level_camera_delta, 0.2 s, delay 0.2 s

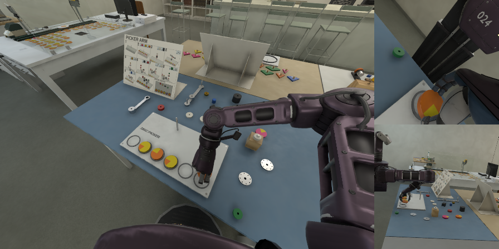R 64 447 150, 0 100 0, -30 0 -95, 44, tips 12 10 104, 20 67 105, 5 68 105, -8 35 47, -18 35 43. Base. Camera 513, 0 78 63, 100 0 0

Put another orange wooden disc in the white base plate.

R492513487500475500485t501519497i499491499m500490498r500499501l500500500
